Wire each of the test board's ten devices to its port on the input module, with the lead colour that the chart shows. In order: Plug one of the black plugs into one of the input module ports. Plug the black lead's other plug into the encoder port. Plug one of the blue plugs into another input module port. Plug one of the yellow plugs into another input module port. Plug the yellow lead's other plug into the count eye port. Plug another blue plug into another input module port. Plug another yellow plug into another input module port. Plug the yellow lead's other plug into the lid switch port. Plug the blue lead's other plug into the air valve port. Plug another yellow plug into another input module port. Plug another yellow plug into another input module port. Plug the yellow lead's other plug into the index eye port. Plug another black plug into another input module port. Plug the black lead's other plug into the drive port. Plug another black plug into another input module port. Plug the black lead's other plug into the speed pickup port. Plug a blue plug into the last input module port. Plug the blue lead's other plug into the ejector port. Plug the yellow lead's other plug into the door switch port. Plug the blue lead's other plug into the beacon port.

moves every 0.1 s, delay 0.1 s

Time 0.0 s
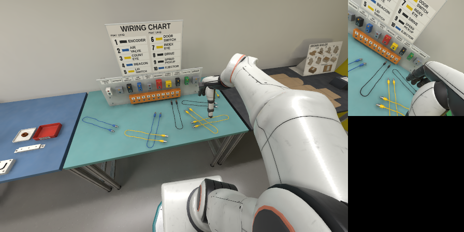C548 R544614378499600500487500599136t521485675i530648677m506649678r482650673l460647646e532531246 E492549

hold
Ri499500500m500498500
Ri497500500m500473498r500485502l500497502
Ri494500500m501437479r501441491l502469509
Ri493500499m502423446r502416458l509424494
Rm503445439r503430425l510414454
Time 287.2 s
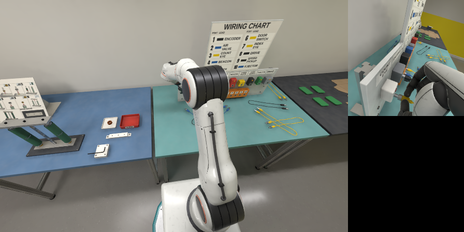C548 R527647442497594534600500509000t525550655i526579657m509564589r486561580l469559572e521546321 E492549

R500499500
R500499501
R500500501
R500500501
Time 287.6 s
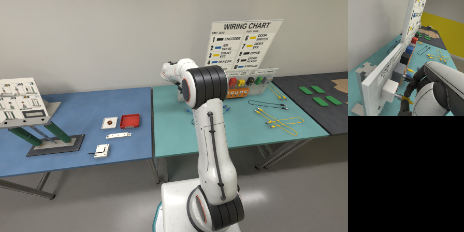C548 R527647442497594534600500509000t525550655i526579657m509564589r486561580l469559572e521547321 E492549

R501499501t500507497i501494497
R501499499t501508496i502492496
hold
hold
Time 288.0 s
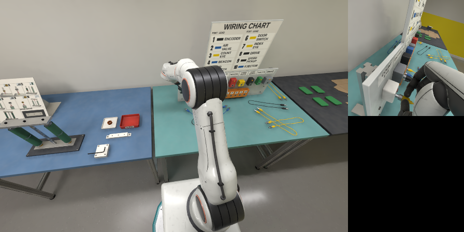C548 R527647443497594534600500509000t525551655i526579657m509564589r486561580l469559572e521547321 E492549

hold
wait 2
Rt500505498i500495497
Ri500494497
Rt500506498
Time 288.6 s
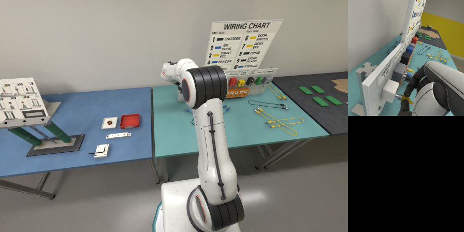C548 R527647443497594534600500509000t525551655i526579657m509564589r486561580l469559572e521547321 E492549

R501498499
hold
R501498500
hold
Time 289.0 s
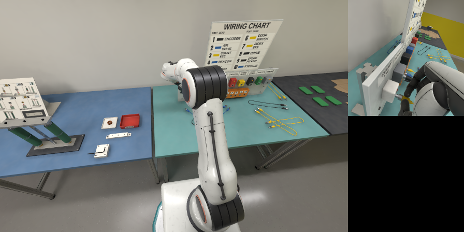C548 R527647443497594534600500509000t525551655i526579657m509564589r486561580l469559572e521547321 E492549

R501499501
hold
R501499501t501507497i501493496
R501499502t502508496i502491495
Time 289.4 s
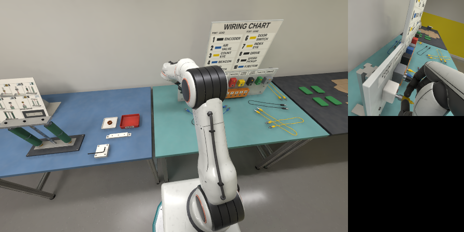C548 R527647443497594534600500509000t524551655i526579657m509564589r486561580l469559572e521547322 E492549

R501499502t502510495i502490494
Rt502511495i502489494
R501499501t502513494i502488493
Ri502487493
R501499501
hold
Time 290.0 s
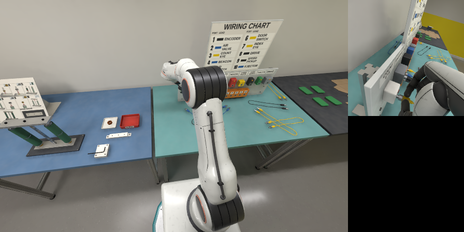C548 R527647444497594534600500509000t524551655i526579657m509564589r486561580l469559572e521547322 E492549

hold
R501499501t503516492i503484491
Rt503517491
Rt503518491i503483490
R501498502
R500498503
R498498504t504519491i492482488
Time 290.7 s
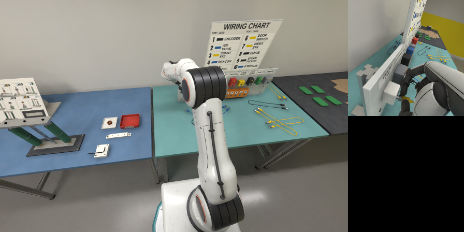C548 R528647444497594534600500508000t523550655i539577658m509564589r486561580l469559572e521548323 E492549

R498499504
R499500503t508519490
R499502501
R500501502
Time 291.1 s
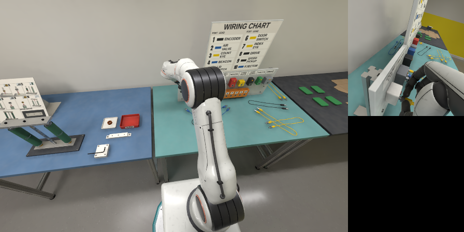C548 R527647445497594534600500509000t523551655i528579657m509564589r486561580l469559572e521549323 E492549

R500501503
R500500503
R500499504i502483490
R500499504
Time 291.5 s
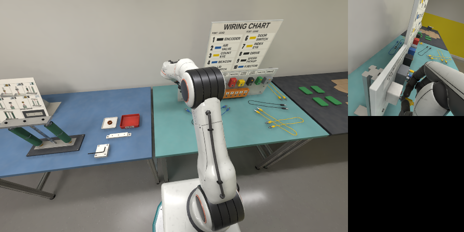C548 R527647446497594534600500509000t523551655i527579657m509564589r486561580l469559572e521549324 E492549

R501500504
hold
hold
hold
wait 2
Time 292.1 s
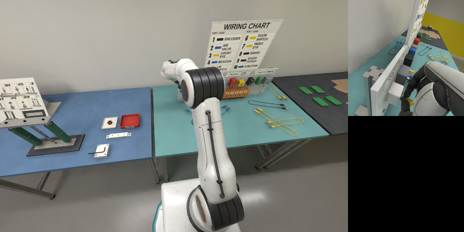C548 R527647447497594534600500509000t523551655i526579657m509564589r486561580l469559572e521549325 E492549

R500499502t504512494i502489494
R500499500t501502499i501498499
R500499500t500499500i500501500
Rt500498500i500502500
R501500497t500497500i499502500
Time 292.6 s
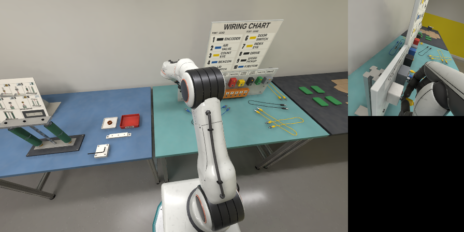C548 R527647446497594534600500509000t524550655i526580657m509564589r486561580l469559572e521549324 E492549

R501501494501501501500t500497500i499503500
R501501493502501501500t500495500i499507500m500499505r500498503l501498503
R501501493502501500500t500497500i499506499m500499508r500496505l500498505
R501501493502501500500t501500500m500499508r500497509l501498508
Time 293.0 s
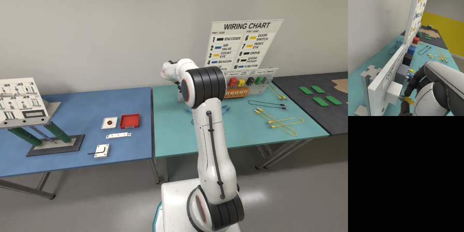C548 R527648444497593536600500508008t524546655i525585657m509563592r486560581l469558574e521547322 E492549

R501501494m500500509r500499506l501498507
Ri500499500m500500503r500500504l501500504
R500500498i500499500m500500503r500500503l500500502
Rm500500503r500500503l500500503
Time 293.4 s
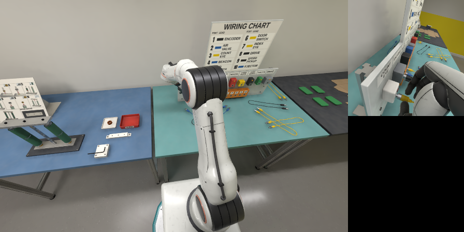C548 R527648443497593537600500508007t524546655i525588657m509562600r486558589l469556581e521547321 E492549

Rr500500503
Rt500502500i500497500m500500504r500500503l501499502
Rt500505500i501495500
Ri501495500
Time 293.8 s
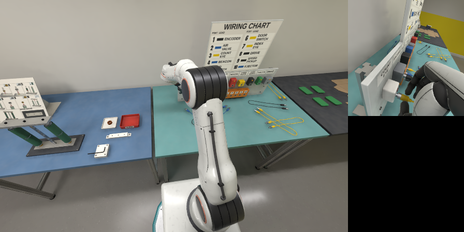C548 R527648443497593537600500508005t524547655i525586657m509562604r486557593l470556584e521547321 E492549

Rt500504500i501494500
Rt500499499i500499499
Rt501505496i501494496m500500498r500500498l500500498
Rt501512493i502488492m500499495r500500496l501500496
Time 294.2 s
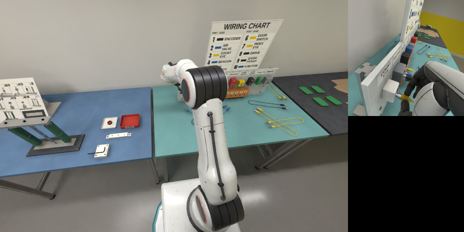C548 R527648443497593537600500508002t524550655i526583657m509562605r486557593l470555584e521547321 E492549

Rt502517492i503484491r500500496
Rm500500495r500500496l501501496
Rm500500495r500500496l501501496
Ri503485493r500501496
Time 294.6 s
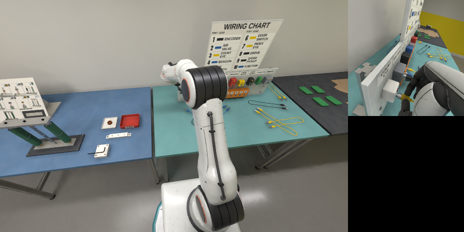C548 R527648443497593537600500508000t525552653i526581655m509562599r486557588l470556579e521547321 E492549

Rm500500496r500501496l500501497
Rm500500496r500501496l500501497
hold
Ri502485492m500501496r499501496l500501497
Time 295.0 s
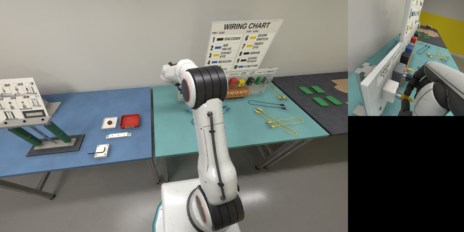C548 R527648443497593537600500507000t525552654i527581656m509562594r486558583l470557575e521547321 E492549

hold
hold
Rm500502498r500502499l500501499
R501499500
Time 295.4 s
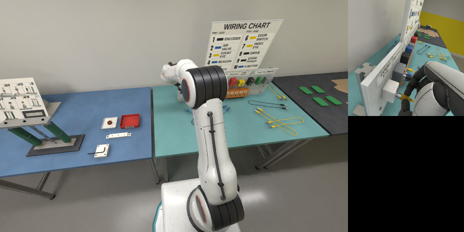C548 R527648443497593537600500507000t525552654i526581656m509563590r486559580l469559573e521547321 E492549

R501499501
R501499502
R500498502
R500498503
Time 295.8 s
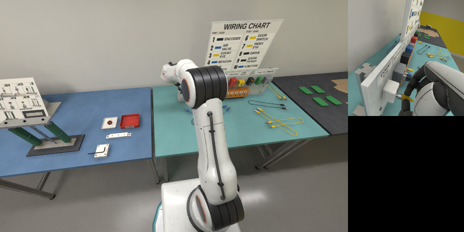C548 R527648443497593537600500507000t524552653i526581656m509564589r486560580l469559572e521547322 E492549

R499498504
R499499505
R499499505
R499498506
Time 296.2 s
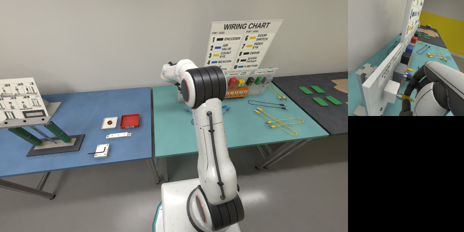C548 R527648444497593537600500507000t523552653i526581656m509564589r486560580l469559572e521547322 E492549

R499498506
R499499506
R499499506
hold
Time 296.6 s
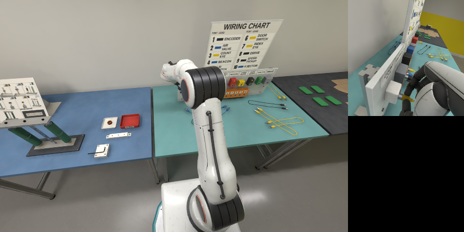C548 R527648445497593537600501507000t522553653i526581656m509564589r486560580l469559572e520548323 E492549

Rt506515494r499501499
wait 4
R500499503
R500499501
R500499500500500500500
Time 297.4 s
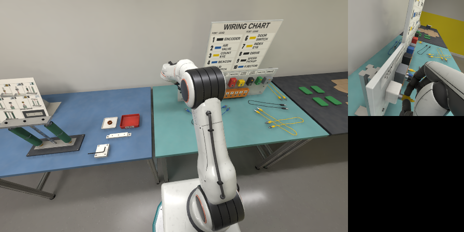C548 R527648445497593537600501507000t522553653i526581656m509564589r485561579l469559572e521548323 E492549

R500499499
hold
R500499499
hold
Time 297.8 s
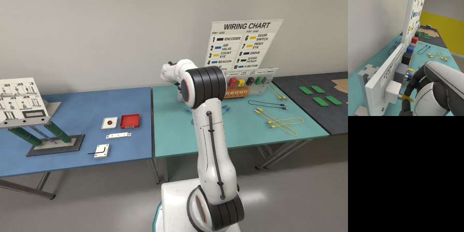C548 R527648445497593537600501507000t523553654i526581656m509564589r485561579l469559572e521548322 E492549

hold
R501499499
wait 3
Rt506515493
hold
hold
R501498498
hold
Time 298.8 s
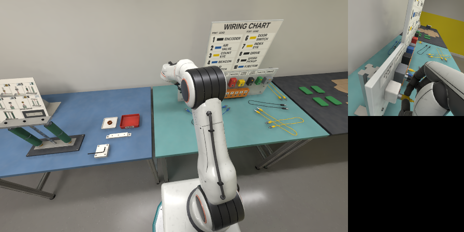C548 R527648444497593537600500507000t525552654i527580656m509564589r485561579l469559572e521547322 E492549

R502499497
hold
hold
hold
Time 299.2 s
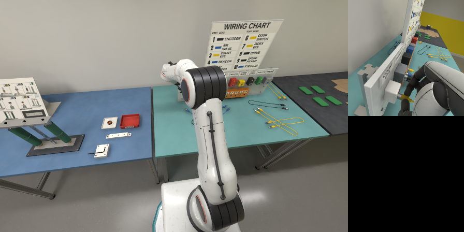C548 R527648444497593537600500507000t525552654i527580656m509564589r485561579l469559572e521547322 E492549

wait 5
R501499499500500500500
hold
hold
hold
R501499499
hold
hold
hold
Rt503511495i501489494
Rt501503499i500497499
Rt500499500i500501500
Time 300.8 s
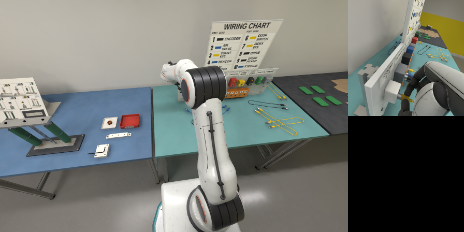C548 R527648444497593537600500508000t525551654i526580656m509564589r485561579l469559572e521547322 E492549

Rt500499500
Rt500499500i500502500
Rt500498500i500502500
Rt501494500i500507500m500499503r500499502l500499502
Rt500492500i499508500m500498509r500498506l500498505
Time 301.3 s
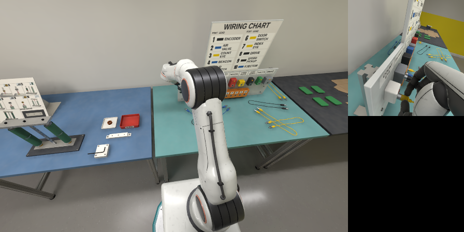C548 R527648444497593537600500507006t525547654i526584656m509564589r485560580l469559572e521547322 E492549

Rt500495500i499506500m500497511r500498505
Rm499498510r500498509l501498507
Rm499500507l501500505
Rm500501505r500499507l500501504
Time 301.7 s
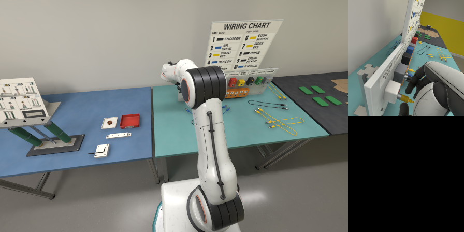C548 R527648444497593537600500507012t525542654i525591656m509561602r486557590l469556580e521547322 E492549

Rr500500503l501500502
Rr500500502l500500502
Rr500500501
Rl500499501
Rl501499501
hold
Rl501499501
R501497498
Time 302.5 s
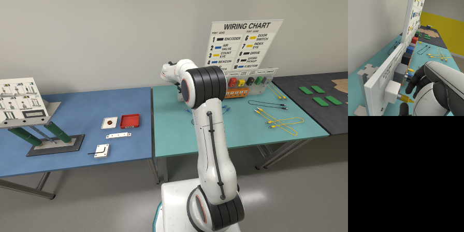C548 R527648444497593537600500507013t525542654i525591656m509562605r486557594l470556584e521547322 E492549

R502488493
R505479485500501501500
R515480475501502501500
R526488469500504500500
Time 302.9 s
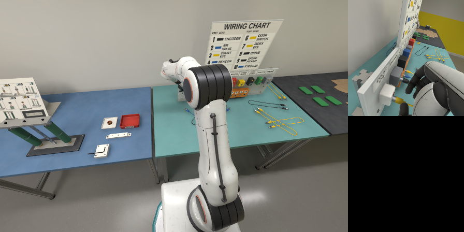C548 R529641438497592538600501506013t525542654i525591656m509562605r486557594l470555585e523542315 E492549

R533497467500506500500
R534502469500506500500
R535504467499506500500
R536503466499507500500
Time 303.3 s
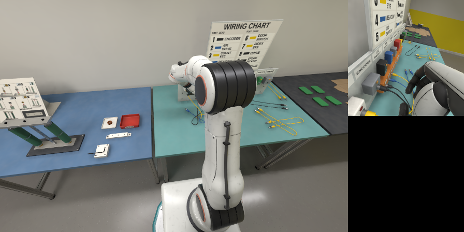C548 R542641426499592538600501499013t525542654i525591656m509562605r486557594l470555585e527537308 E492549

R537502469500508500500
R539504475500508499500
R541510486499509499500
R543514497499511499500
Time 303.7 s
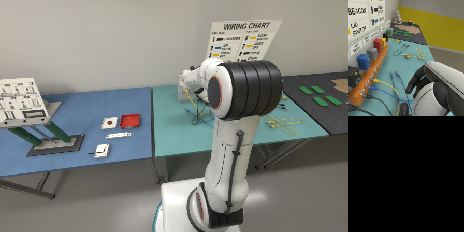C548 R561644414504592539599502486013t525542654i525591656m509562605r486557594l470555585e533533301 E492549

R543516502499513499500
R542515504500513500500
R543515505500512500500
R545515507500512499500
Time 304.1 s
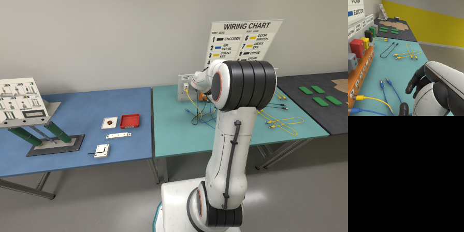C548 R581651415510593536595502468013t525542654i525591656m509562605r486557594l470555585e537538310 E492549

R545516508500512499500
R544517508500512499500
R542520510500512499500
R538523513500511499500
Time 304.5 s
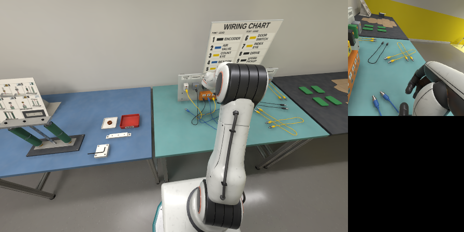C548 R600659419517593533587502451013t525542654i525591656m509562605r486557594l470555585e544547323 E492549

R529529518501511499500
R521532522501509499500
R514527519501507499500
R509516512501504499500
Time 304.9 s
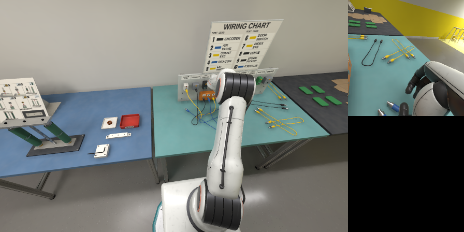C548 R611672427521593530579501439013t525542654i525591656m509562605r486557594l470555585e550562336 E492549

R504507505
hold
hold
hold
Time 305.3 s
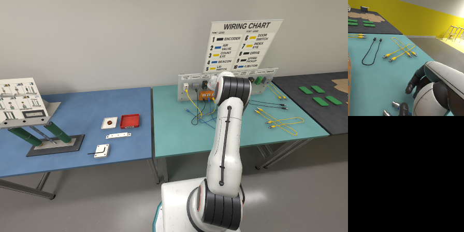C548 R612674428522593531579501438013t525542654i525591656m509562605r486557594l470555585e550564338 E492549

hold
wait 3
R499499500500501500500
R499501500500502500500
R499503500500502500500
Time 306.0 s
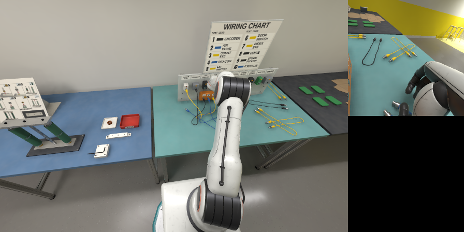C548 R612674429523593530578501437013t525542654i525591656m509562605r486557594l470555585e550565339 E492549

R499504499500502500500
R498504499500503499500
R498503500500503499500
R499503501500503500500
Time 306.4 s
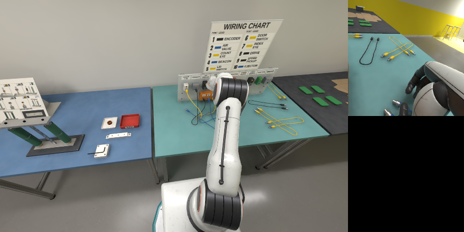C548 R611677429525592529575501434013t525542654i525591656m509562605r486557594l470555585e550567340 E492549

R499504500500503500500
R499505500500503500500
R499504499
R500504498500501500500
